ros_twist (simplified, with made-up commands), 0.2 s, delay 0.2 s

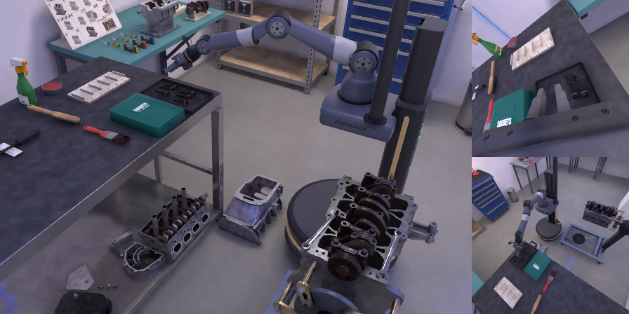R 872 212 924, 75 19 -64, -1 -95 -30, 21. Base. Camera -298 1776 1864, 37 -71 -60, -88 -47 2

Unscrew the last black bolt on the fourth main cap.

twist: {linear: {x: -0.092, y: 0.002, z: 0.120}, angular: {x: 1.13, y: 0.65, z: -1.25}}
gripper: {position: 0.020}
cmd_vel: {linear: {x: 0.000, y: 0.000}, angular: {z: 0.00}}
